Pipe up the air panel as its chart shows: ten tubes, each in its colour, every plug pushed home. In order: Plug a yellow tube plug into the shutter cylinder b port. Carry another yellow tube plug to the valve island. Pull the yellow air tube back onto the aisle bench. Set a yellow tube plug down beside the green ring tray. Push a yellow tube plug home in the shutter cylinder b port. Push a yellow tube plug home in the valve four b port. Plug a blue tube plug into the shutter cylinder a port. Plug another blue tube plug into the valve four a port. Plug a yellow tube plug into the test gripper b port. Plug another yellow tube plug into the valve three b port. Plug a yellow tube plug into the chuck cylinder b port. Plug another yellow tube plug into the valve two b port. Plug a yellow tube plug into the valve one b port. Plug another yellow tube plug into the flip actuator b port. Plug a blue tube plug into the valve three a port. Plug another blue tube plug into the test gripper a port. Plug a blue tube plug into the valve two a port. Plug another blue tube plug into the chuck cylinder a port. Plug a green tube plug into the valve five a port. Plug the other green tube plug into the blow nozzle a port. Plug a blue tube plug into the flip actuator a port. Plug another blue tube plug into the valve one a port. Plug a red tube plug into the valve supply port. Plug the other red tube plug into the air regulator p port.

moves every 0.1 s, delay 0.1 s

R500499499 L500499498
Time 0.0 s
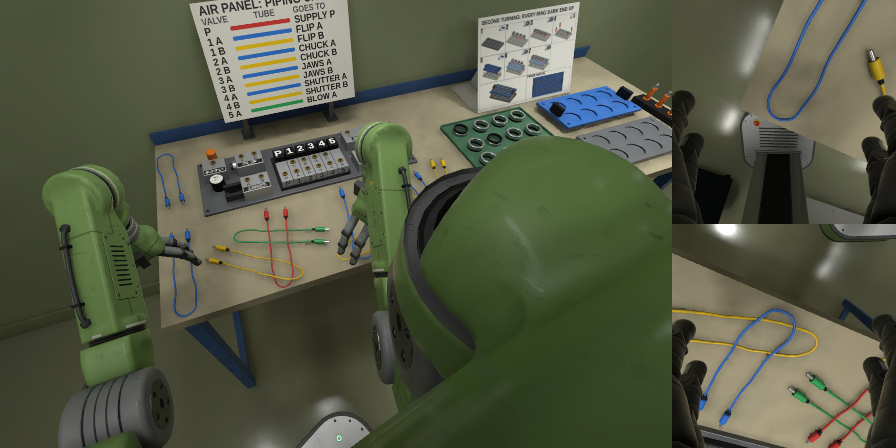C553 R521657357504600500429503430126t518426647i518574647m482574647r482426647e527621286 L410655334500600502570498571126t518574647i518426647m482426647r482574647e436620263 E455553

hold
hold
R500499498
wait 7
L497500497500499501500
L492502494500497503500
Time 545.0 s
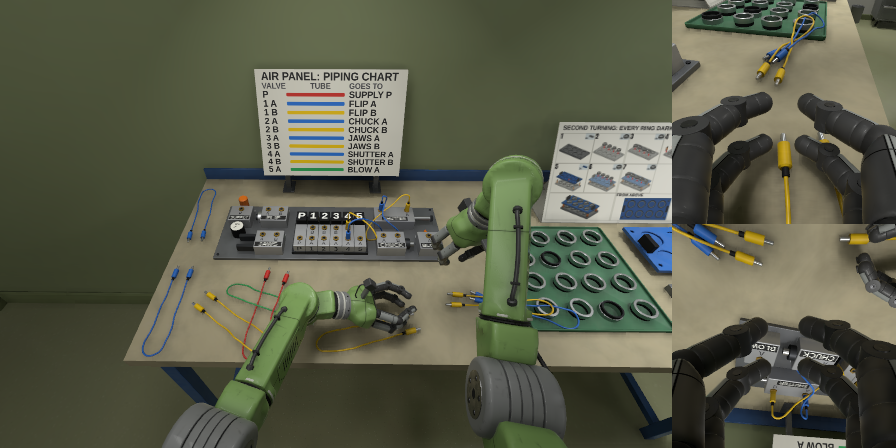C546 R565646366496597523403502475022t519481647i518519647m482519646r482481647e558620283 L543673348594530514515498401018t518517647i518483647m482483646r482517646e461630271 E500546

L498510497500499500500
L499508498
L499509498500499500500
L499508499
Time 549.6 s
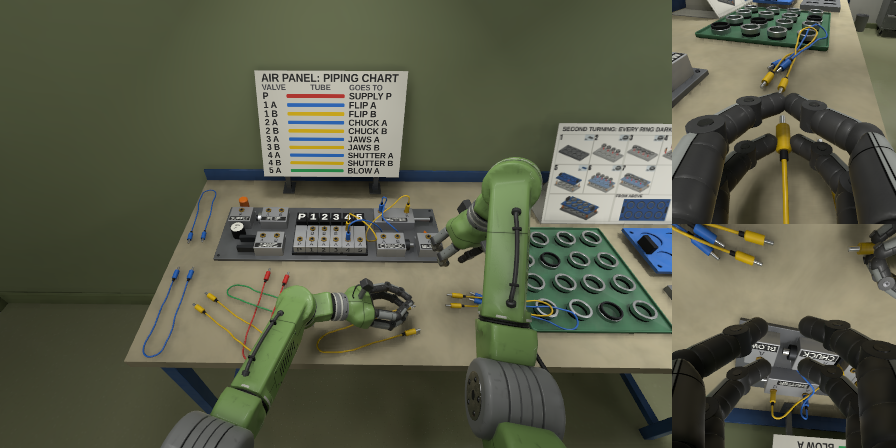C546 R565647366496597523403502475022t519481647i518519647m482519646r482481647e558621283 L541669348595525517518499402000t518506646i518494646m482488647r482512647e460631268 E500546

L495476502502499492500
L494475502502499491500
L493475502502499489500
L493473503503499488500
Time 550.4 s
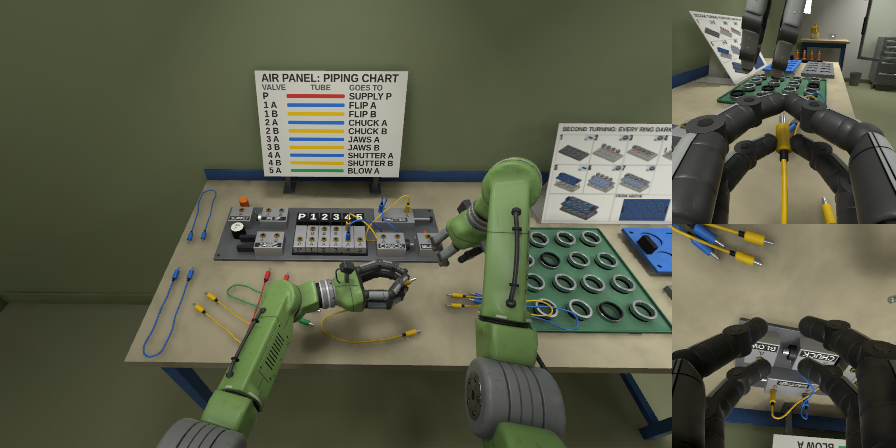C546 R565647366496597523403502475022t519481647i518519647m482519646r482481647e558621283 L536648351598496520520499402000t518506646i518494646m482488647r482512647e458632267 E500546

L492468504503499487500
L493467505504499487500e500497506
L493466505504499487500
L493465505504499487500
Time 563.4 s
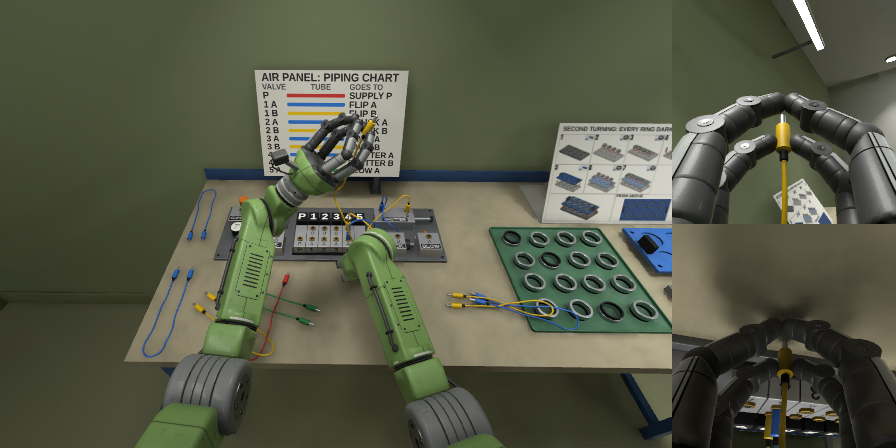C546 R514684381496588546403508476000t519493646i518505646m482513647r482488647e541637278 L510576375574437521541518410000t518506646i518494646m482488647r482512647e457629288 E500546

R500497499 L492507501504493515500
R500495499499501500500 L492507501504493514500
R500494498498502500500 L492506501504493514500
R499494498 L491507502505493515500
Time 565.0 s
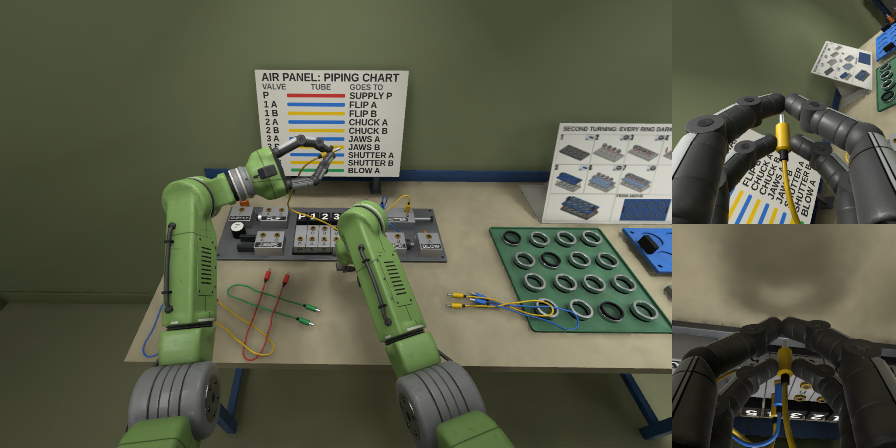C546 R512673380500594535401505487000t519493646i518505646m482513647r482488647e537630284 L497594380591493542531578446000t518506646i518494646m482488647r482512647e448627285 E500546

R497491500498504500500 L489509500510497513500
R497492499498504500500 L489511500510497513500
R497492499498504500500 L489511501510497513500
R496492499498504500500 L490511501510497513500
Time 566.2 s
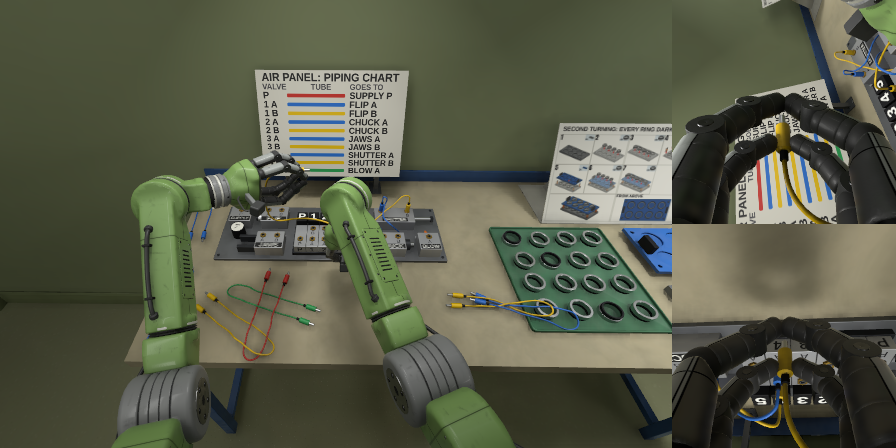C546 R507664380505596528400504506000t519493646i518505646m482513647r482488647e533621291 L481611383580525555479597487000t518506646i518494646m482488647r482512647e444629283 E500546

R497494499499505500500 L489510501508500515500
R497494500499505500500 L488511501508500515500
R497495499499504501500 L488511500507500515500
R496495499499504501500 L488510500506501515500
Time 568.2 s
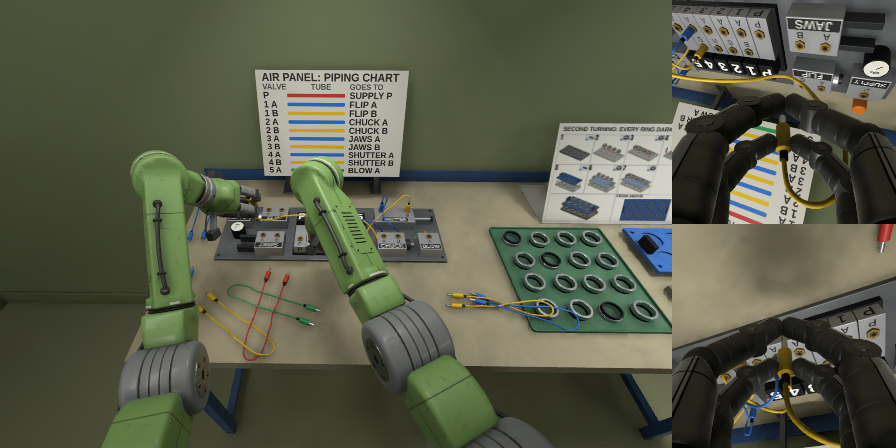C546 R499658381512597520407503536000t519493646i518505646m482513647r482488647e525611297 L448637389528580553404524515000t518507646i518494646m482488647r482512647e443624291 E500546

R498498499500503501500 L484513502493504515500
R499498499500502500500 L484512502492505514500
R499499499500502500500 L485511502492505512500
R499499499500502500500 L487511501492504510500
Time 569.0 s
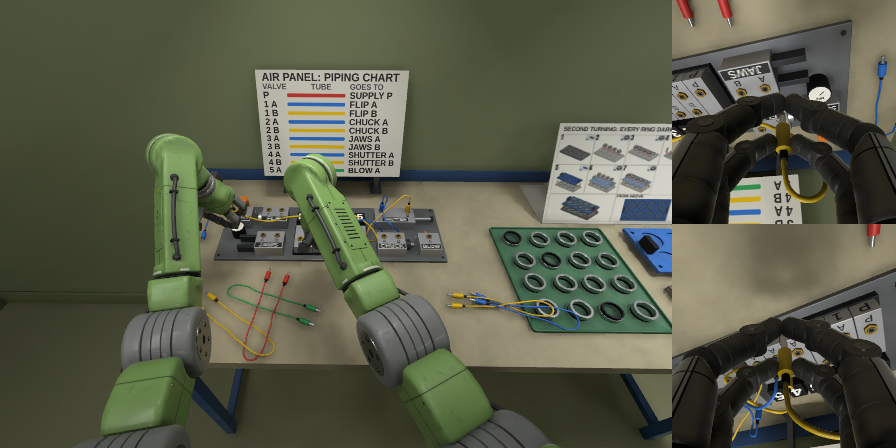C546 R497658382513597519410503543000t519493646i518505646m482513647r482489647e524609298 L435645390508594534403499525000t518507646i518494646m482488647r482512647e443617300 E500546

hold
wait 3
R502499498 L502499499
hold
hold
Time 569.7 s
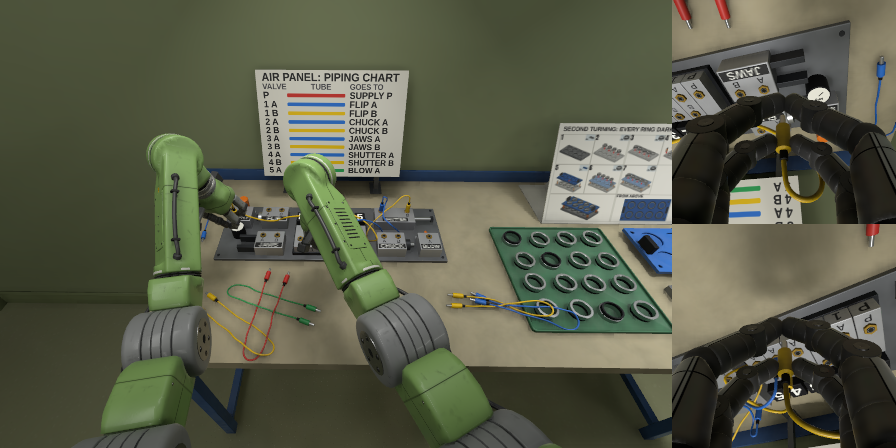C546 R497657382513597519410503543000t519493646i518505646m482513647r482489647e524609299 L435645390507594534403499525000t518507646i518494646m482488647r482512647e443617301 E500546

R502499499
hold
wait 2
B501500500
B503500500
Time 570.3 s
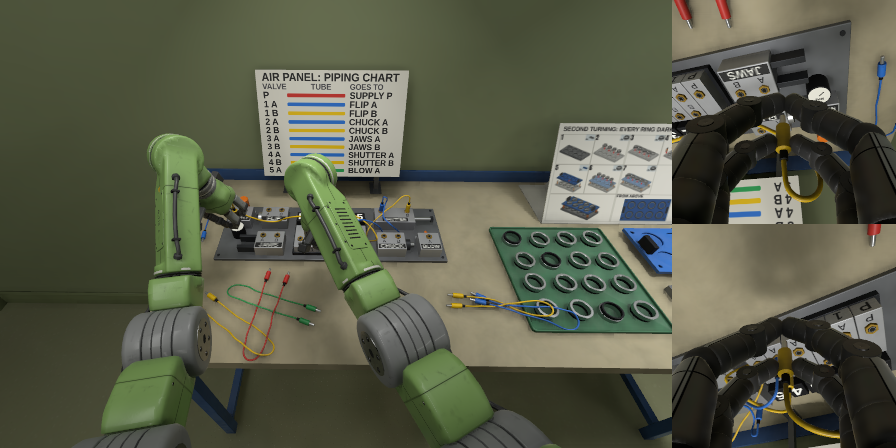C546 R497657382513597519410503543000t519493646i518505646m482513647r482489647e524609299 L435645391507594534403499525000t518507646i518494646m482488647r482512647e443617301 E500546

B504500500
B505500500
B506500500
B508500500
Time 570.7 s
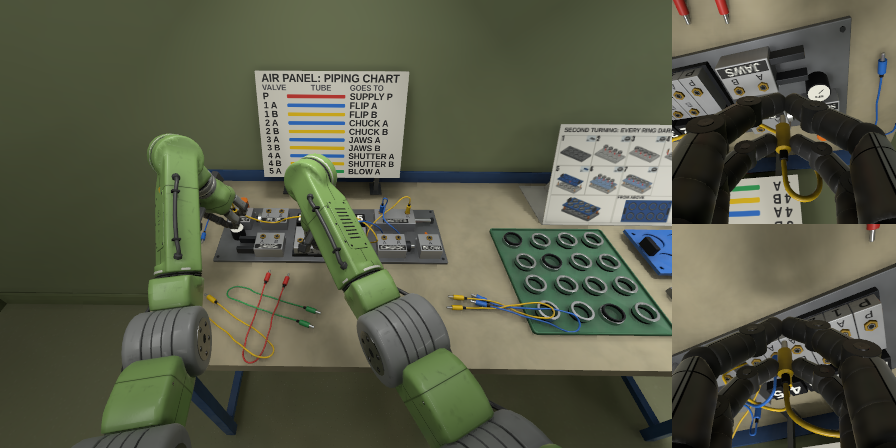C546 R497658382513597519410503543000t519493646i518505646m482513647r482489647e524609298 L435645391507594534403499525000t518507646i518494646m482488647r482512647e443617301 E500546

B508500500
B509500500
B509500500
B510500500
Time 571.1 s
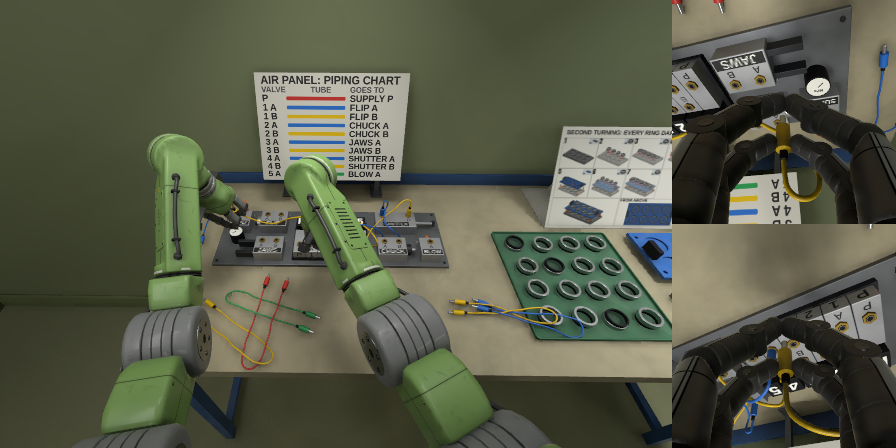C546 R497657382513597519410503543000t519493646i518505646m482513647r482489647e524609298 L435645391507594534403499525000t518507646i518494646m482488647r482512647e443617300 E500546

B510500500
B511500500
B511500500
B511500500
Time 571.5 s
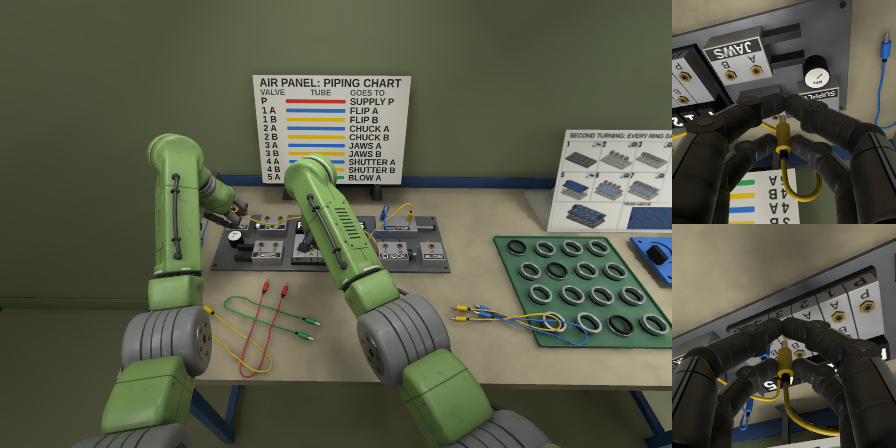C546 R497657382513597519410503543000t519493646i518505646m482513647r482489647e524609298 L435645391507594534403499525000t518507646i518494646m482488647r482512647e443617300 E500546

B511500500
B511500500
B511500500
B510500500
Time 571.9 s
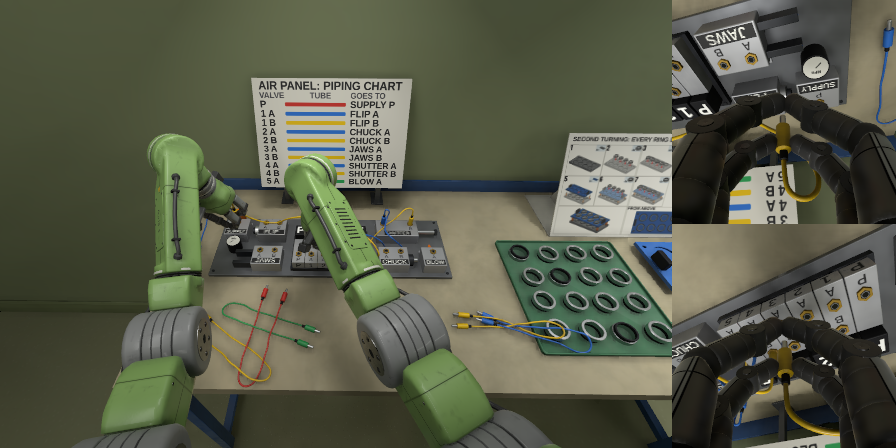C546 R497657382513597519410503543000t519493646i518505646m482513647r482489647e524609298 L435645390507594534403499525000t518507646i518494646m482488647r482512647e443617300 E500546

B510500500
B509500500
B508500500
B507500500
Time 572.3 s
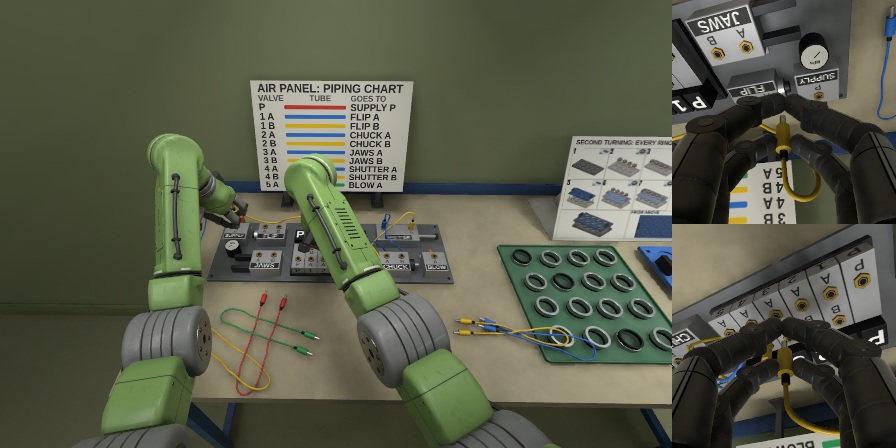C546 R497658382513597519410503543000t519493646i518505646m482513647r482489647e524609298 L435645390507594534403499525000t518507646i518494646m482488647r482512647e443617300 E500546

B506500500
B505500500
B504500500
B503499500
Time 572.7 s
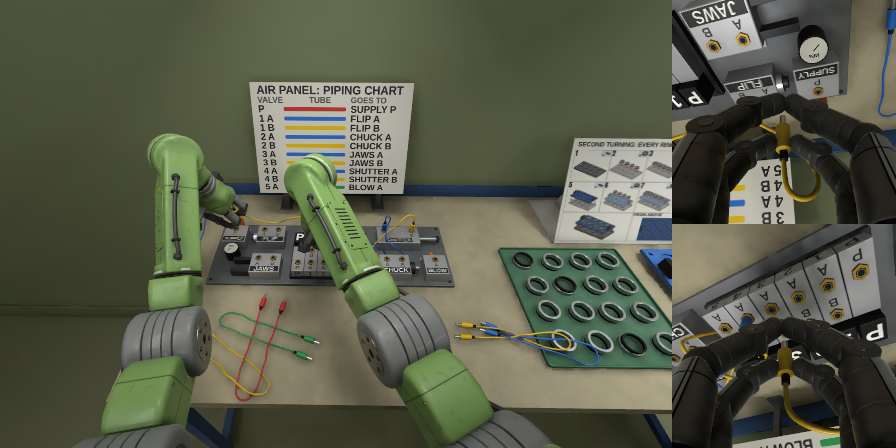C546 R497657381513597519410503543000t519493646i518505646m482513647r482489647e524609298 L435645390507594534403499525000t518507646i518494646m482488647r482512647e443617300 E500546

hold
B502500500
B507500500
B512500500
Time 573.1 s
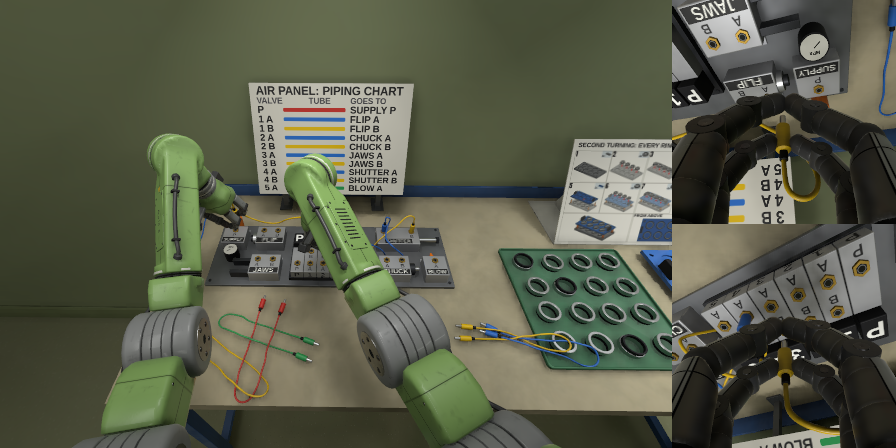C546 R497657382513597519410503543000t519493646i518505646m482513647r482489647e524609299 L435645391507594534403499525000t518507646i518494646m482488647r482512647e443617301 E500546

B513500500
hold
hold
hold
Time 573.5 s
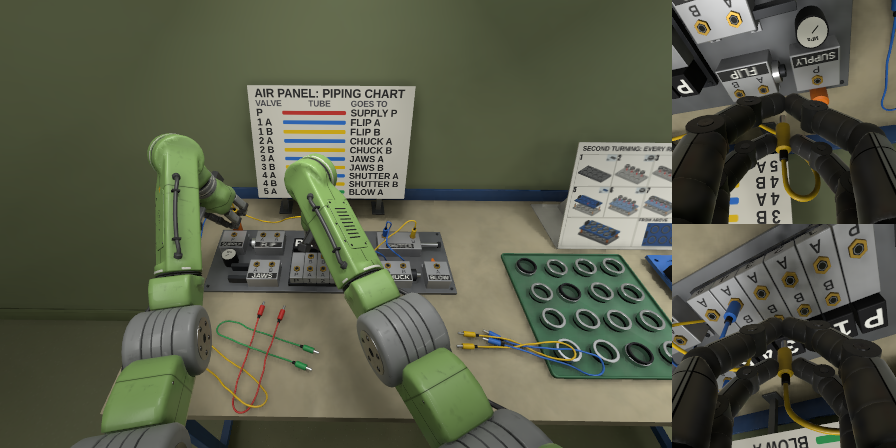C546 R497658381513597519410504543000t519493646i518505646m482513647r482489647e524608297 L435646390508594534403499525000t518507646i518494646m482488647r482512647e443617299 E500546

hold
hold
hold
hold
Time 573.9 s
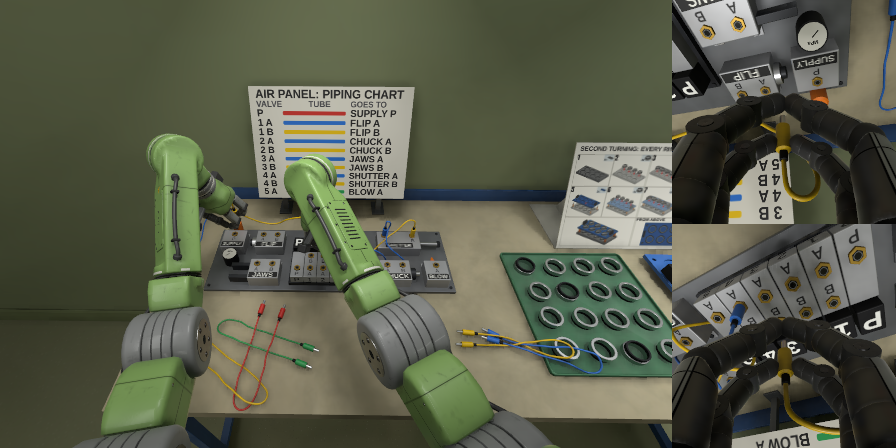C545 R497657382513597520410503543000t519493646i518505646m482513647r482489647e524609300 L435645391507594535403499525000t518507646i518494646m482488647r482512647e443617302 E500546

hold
R501499499
hold
hold
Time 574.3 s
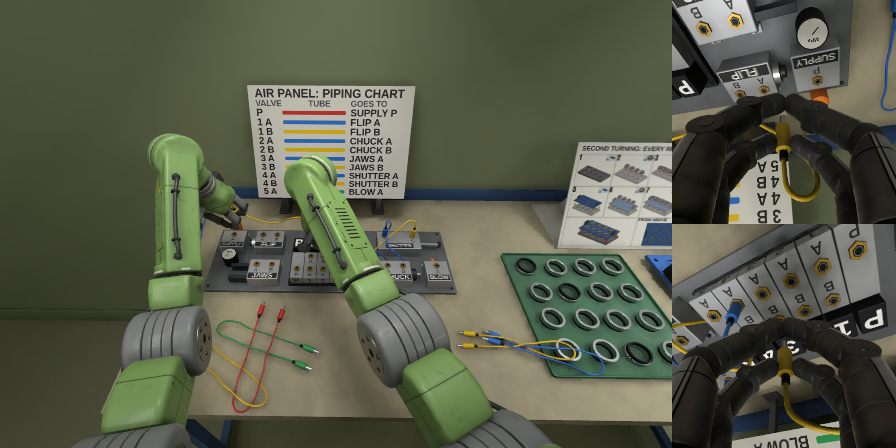C546 R497658381513597519410503543000t519493646i518505646m482513647r482489647e524609298 L435646390507594534403499525000t518507646i518494646m482488647r482512647e443617300 E500546

hold
hold
hold
hold
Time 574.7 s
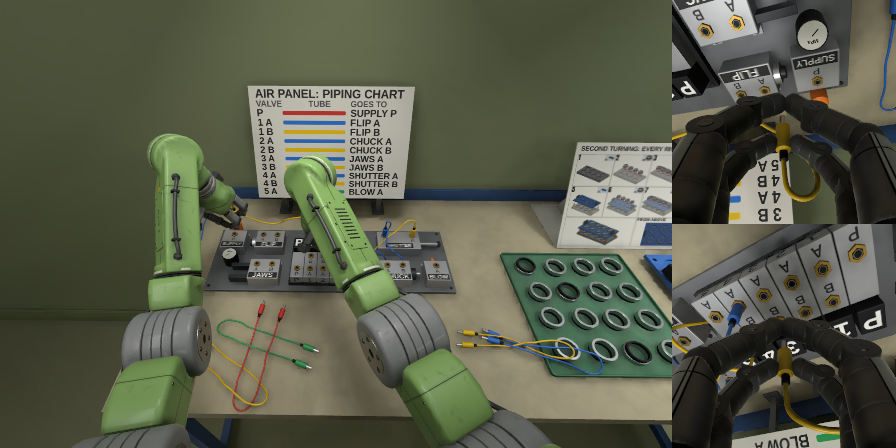C546 R497657382513597519410503543000t519493646i518505646m482513647r482489647e524609299 L435645391507594534403499525000t518507646i518494646m482488647r482512647e443617301 E500546

hold
hold
R503501499501500500500
R504504500
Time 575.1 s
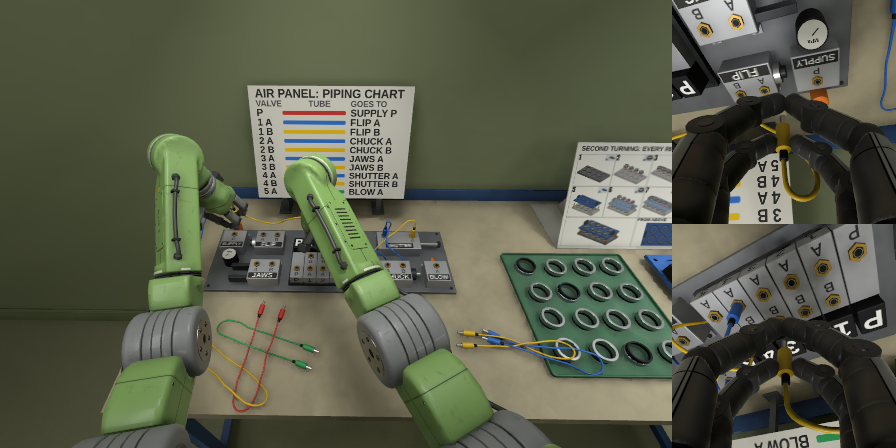C546 R497658382513597520410503543000t519493646i518505646m482513647r482489647e524609298 L435645390507594534403499525000t518507646i518494646m482488647r482512647e443617301 E500546

R505507502501500500500
R506508503
R505509502501500500500
R505508501
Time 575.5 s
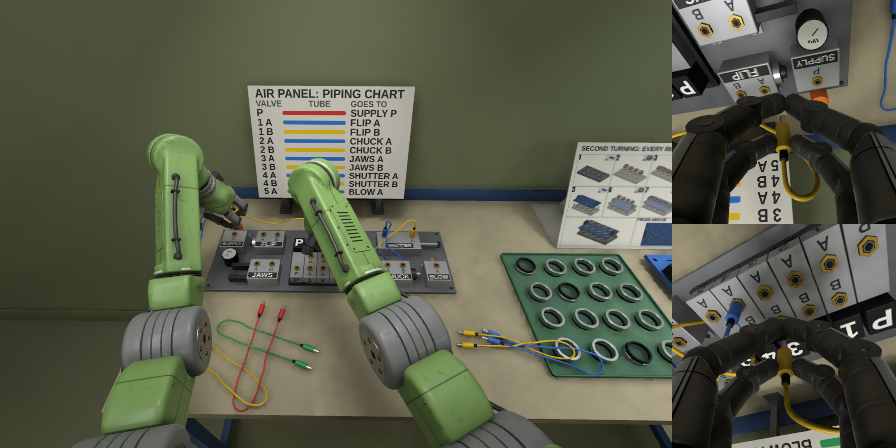C546 R499661383513597520410503543000t519493646i518505646m482513647r482489647e525610299 L435645391507594534403499525000t518507646i518494646m482488647r482512647e443617301 E500546

R503508500
R503508499
R502509499
R501509499
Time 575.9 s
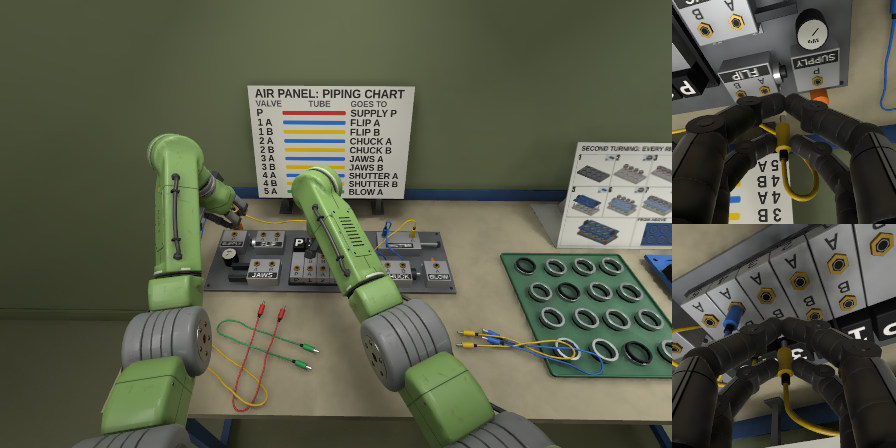C546 R500665384513597521410503543000t519493646i518505646m482513647r482489647e525612298 L435645391507594534403499525000t518507646i518494646m482488647r482512647e443617301 E500546

R501508499
R501506498
hold
hold
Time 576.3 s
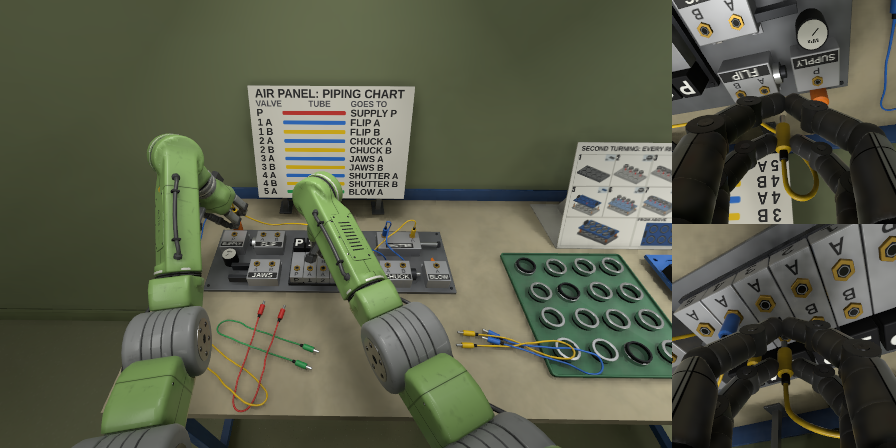C546 R500668384513597521410503543000t519493646i518505646m482513647r482489647e525613298 L435645390507594534403499525000t518507646i518494646m482488647r482512647e443617301 E500546

hold
hold
R501501500
R501503501
R501504501
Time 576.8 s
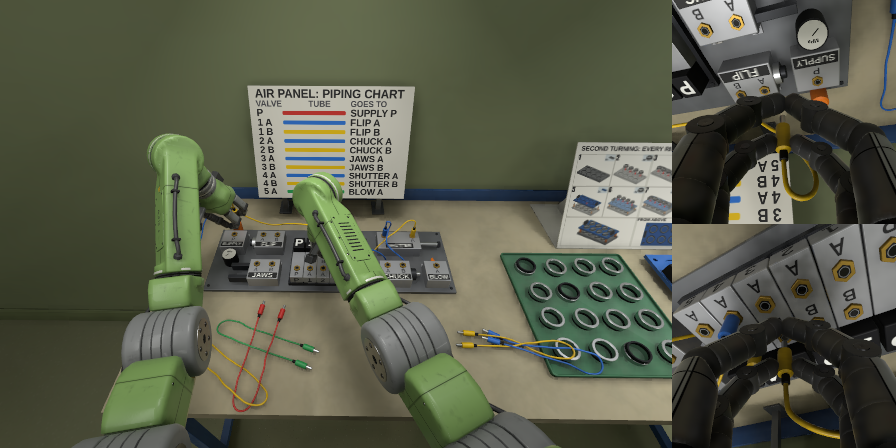C546 R500668384513597521410503543000t519493646i518505646m482513647r482489647e525613298 L435645391507594534403499525000t518507646i518494646m482488647r482512647e443617301 E500546

R501504499
R501505498
R501504498
R501504499
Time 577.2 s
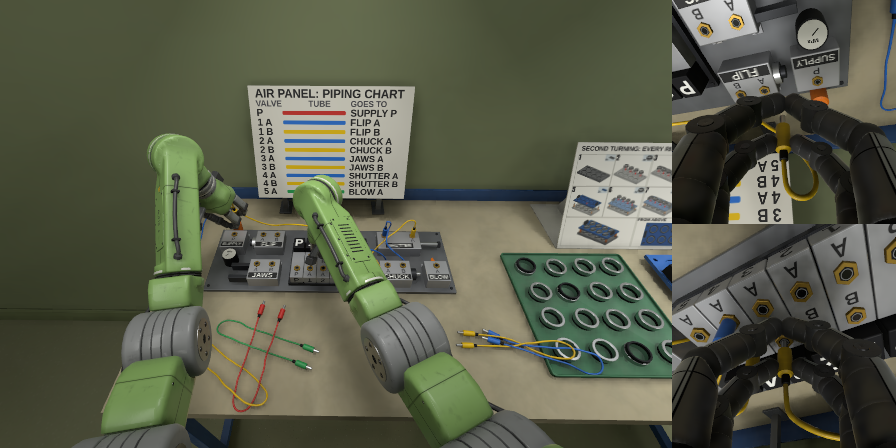C546 R500671384513597521410503543000t519493646i518505646m482513647r482489647e525614298 L435645391507594534403499525000t518507646i518494646m482488647r482512647e443617301 E500546

R501504499
hold
hold
R501502498
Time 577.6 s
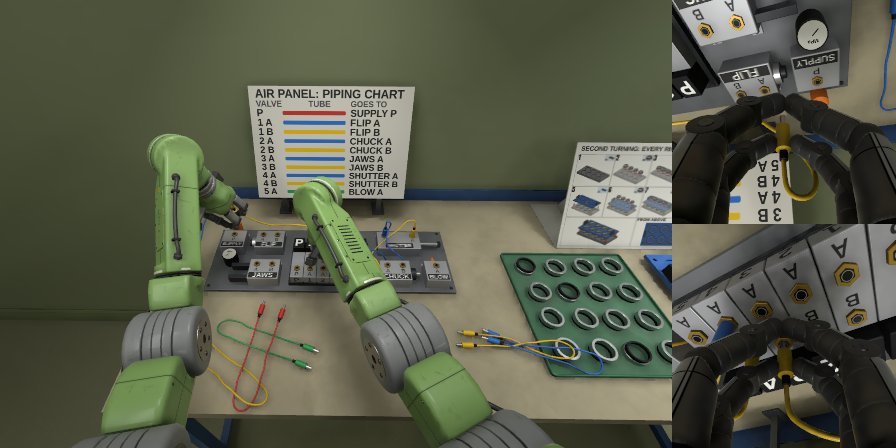C546 R500671385513597521410503543000t519493646i518505646m482513647r482489647e525614299 L435645391507594534403499525000t518507646i518494646m482488647r482512647e443617301 E500546

hold
Rt500506497i500491496m500488495r500512495
Rt500513493i500480489m500476489r500524488 L501499499
R500501498t500522487i500469479m500465479r500535478
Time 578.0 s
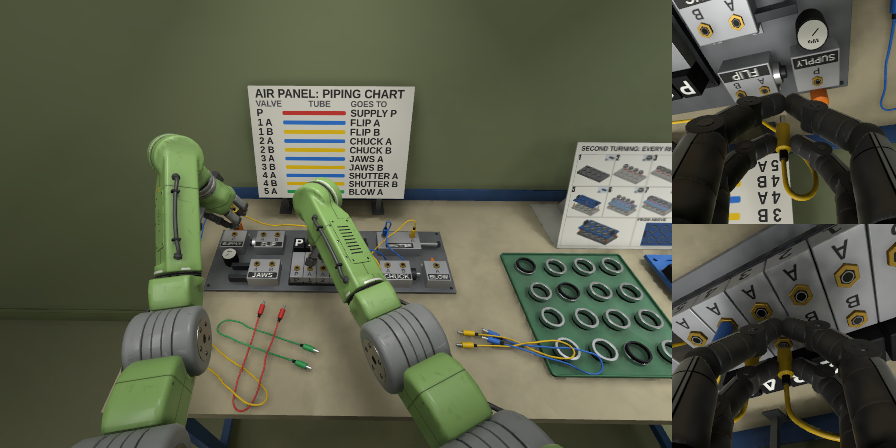C546 R500672384513597521410503543000t519493646i518505646m482513647r482489647e525614299 L435645391507594534403499525000t518507646i518494646m482488647r482512647e443617301 E500546

Rt500524485i500467476m500462476r500538475
Rt500523486
R501502498i500467477r500537476
R501503498
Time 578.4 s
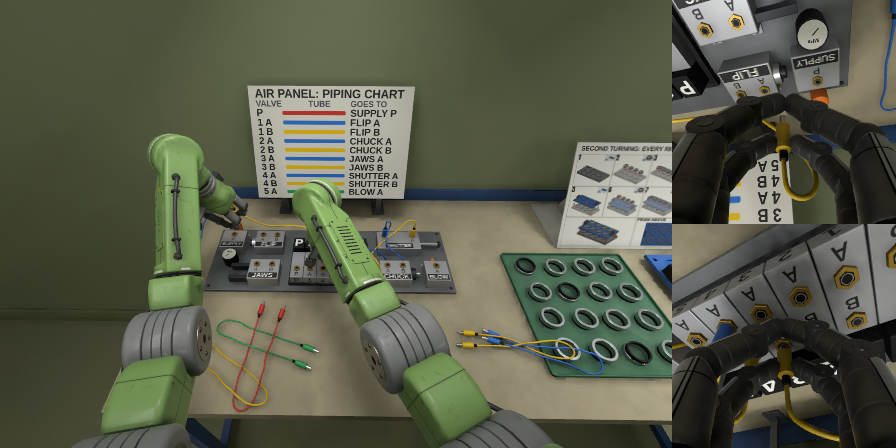C546 R499672384513597521410503543000t519494645i518504645m482512646r482490646e525614299 L435645391507594534403499525000t518507646i518494646m482488647r482512647e443617301 E500546

R501505498
R501506498
R502507498
R502508498
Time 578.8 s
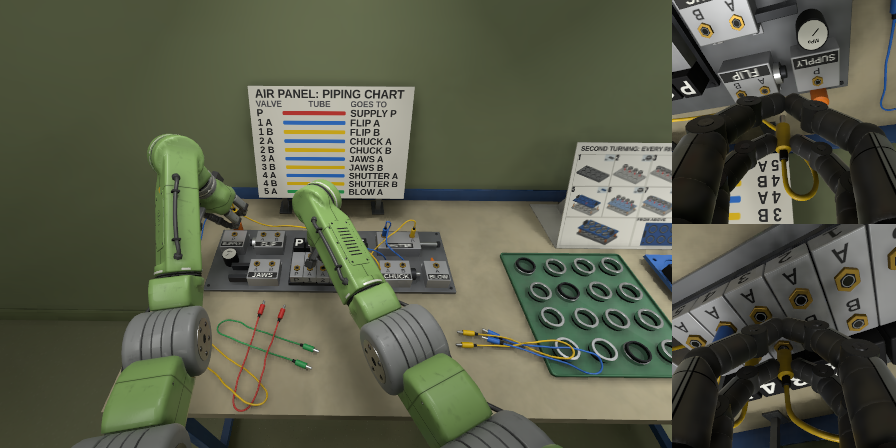C546 R499673384513597522410503543000t519494645i518504645m482512646r482490646e525615299 L435645391507594534403499525000t518507646i518494646m482488647r482512647e443617301 E500546

R501510498
R501511498
R501512498
R501511498
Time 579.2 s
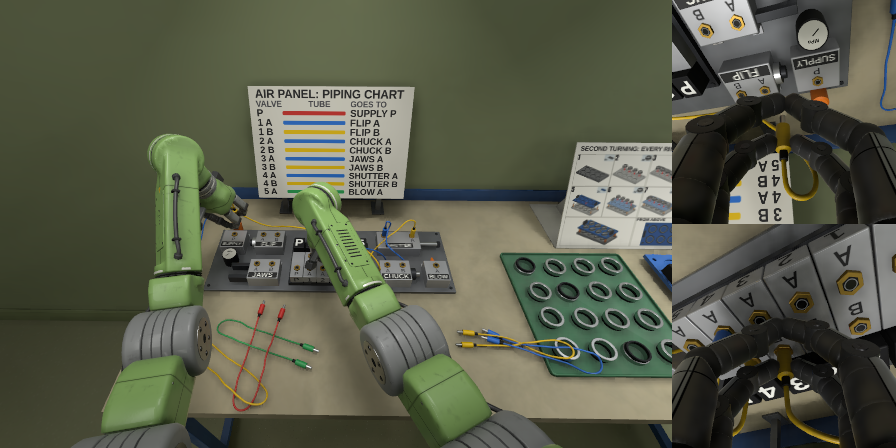C546 R499674385513597522410502543000t519495645i518504645m482511646r482490646e525615299 L435645391507594534403499525000t518507646i518494646m482488647r482512647e443617302 E500546

R501512498
R502514498
hold
hold
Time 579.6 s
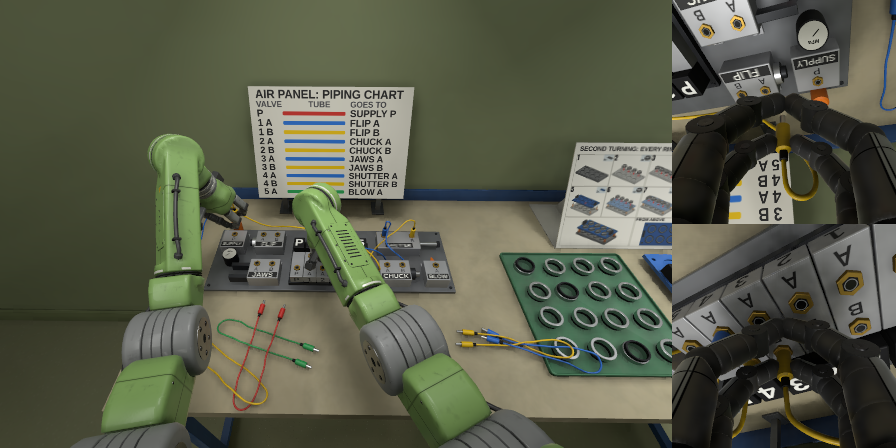C545 R499674386513596523410502544000t519495645i518504645m482511646r482489646e525616300 L435645391507594534403499525000t518507646i518494646m482488647r482512647e443617302 E500546

R502512498
R502510498
R502508498
R502506498
R501504498
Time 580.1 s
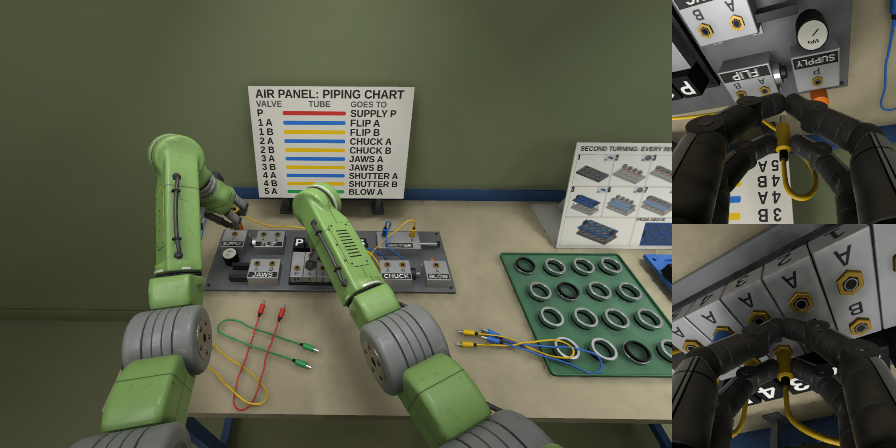C546 R499674385513597522410502544000t519495645i518504645m482511646r482489646e525615299 L435645391507594534403499525000t518507646i518494646m482488647r482512647e443617302 E500546

R501503498
R501501498
R501499498
hold
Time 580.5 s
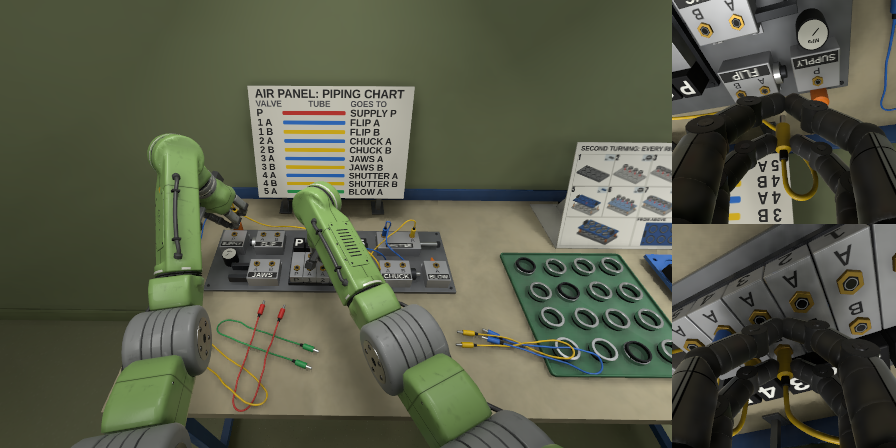C546 R499674384513597521410503543000t519495645i518504645m482511646r482490646e525615299 L435645391507594534403499525000t518507646i518494646m482488647r482512647e443617301 E500546

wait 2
R501501498
Ri500468477m500464477
Rt500514491i500477485m500473485r500528484
Rt500499499i500498497m500492496r500508496
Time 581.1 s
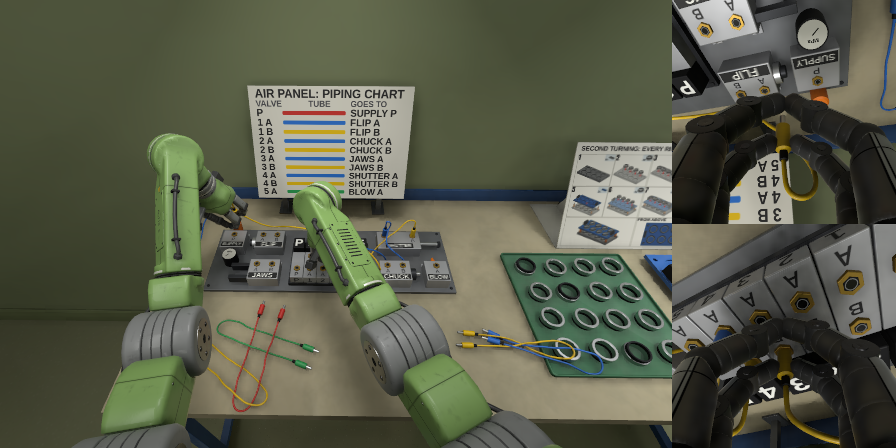C546 R499674384513597521410503543000t519495645i518504645m482511646r482490646e525615298 L435645391507594534403499525000t518507646i518494646m482488647r482512647e443617301 E500546

R501502499t500488501i500513501m500506500r500493500
Rt500487502i500515502m500508501r500491500
Rt500488503m500509501r500491501
Rt500487504m500505501
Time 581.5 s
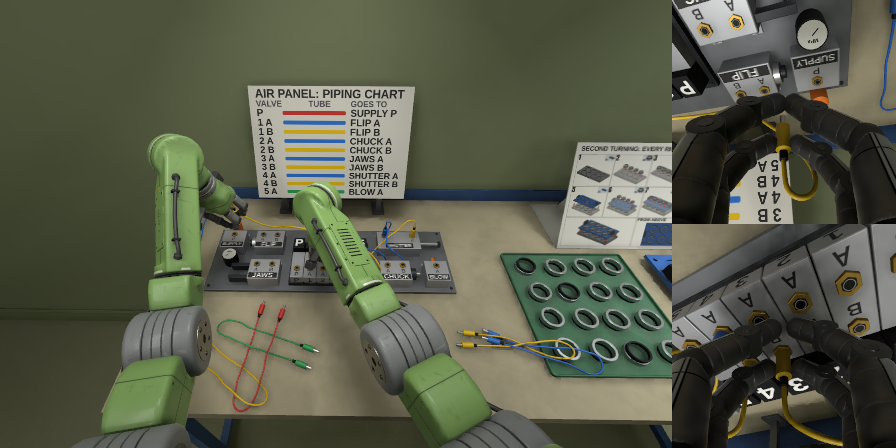C546 R499674384513597521410502543007t519490643i518513646m482515646r482484646e525615299 L435645391507594534403499525000t518507646i518494646m482488647r482512647e443617301 E500546

Rt500487504m500501500r500499500
Rt500486504
Rt500485505
Rt500484505
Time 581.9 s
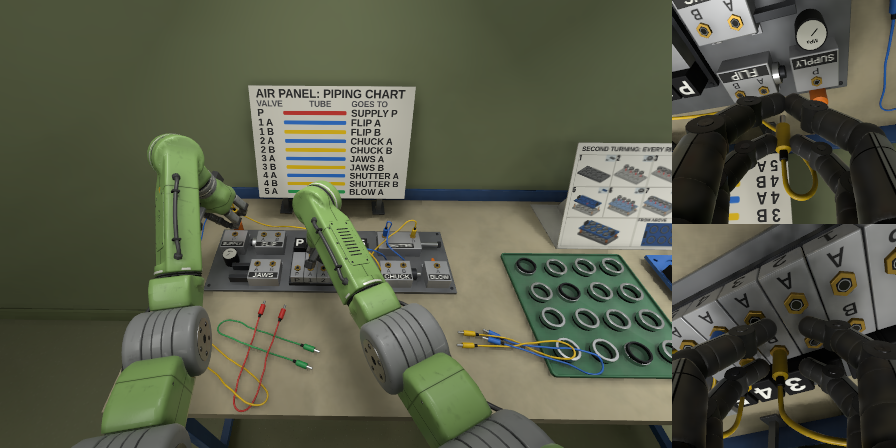C546 R499674384512597521410502543016t518487644i518519647m482520647r482480647e526615299 L435645391508594534403499525000t518507646i518494646m482488647r482512647e444617301 E500546

Rt500485504
Rt500492502
R503502498
R502499495499500500500
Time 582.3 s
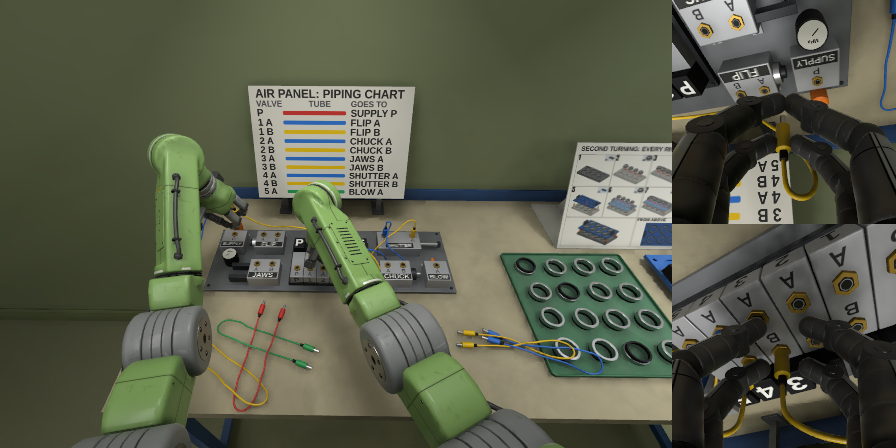C546 R499673384513597521410503543023t518480646i518519647m482520647r482480646e525615299 L435645391507594534403499525000t518507646i518494646m482488647r482512647e444617301 E500546

R500495492t500496501i500499500
R498489488498500500500t500503499i500494498m500494498r500505498
R497482487499499500500t500510497i500489496m500489496r500511496
R496478487500498500500t500515495i500484494m500484494r500516494
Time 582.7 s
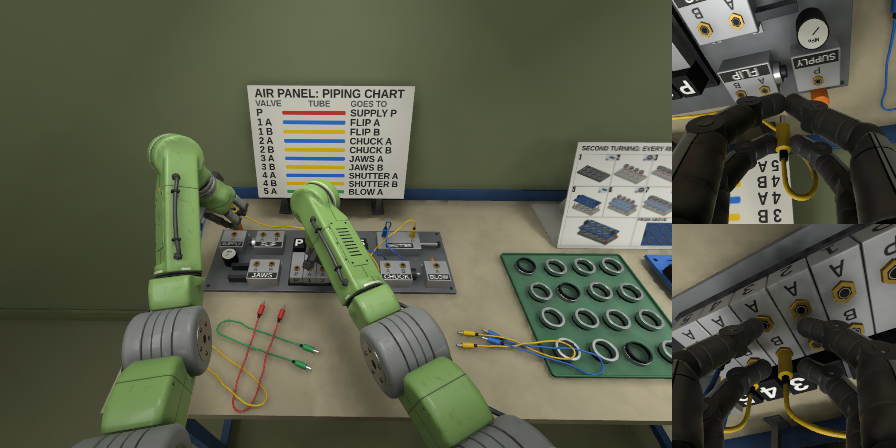C546 R498670381513597519410503543020t518480646i518516646m482517646r482483645e525614297 L435645390507594534403499525000t518507646i518494646m482488647r482512647e443617300 E500546

R496478488501497500500t500499501i500505502m500504502r500496502
R496477489501496499500
R497478489501495499500
R500479487501492500500
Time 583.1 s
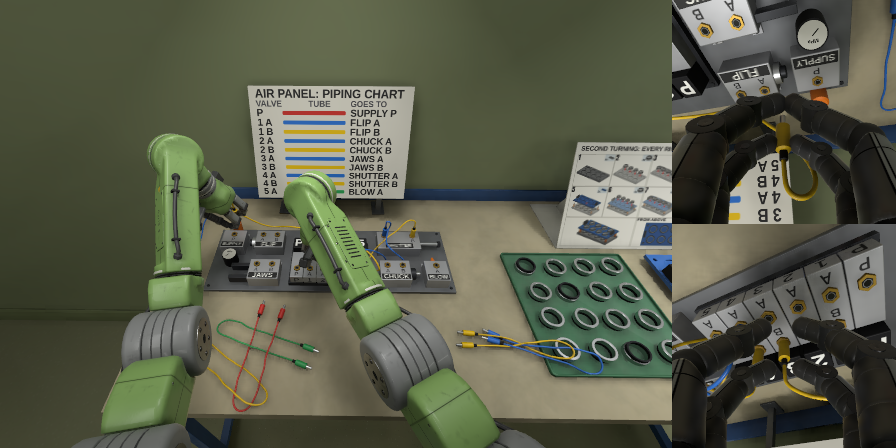C546 R496661377512597521408503538017t518483646i518516646m482516646r482484646e525614294 L435645391508594534403499525000t518507646i518494646m482488647r482512647e443617301 E500546

R506481485501490500500
R513485485500489500500
R519488487500489500500
R522491490499490499500
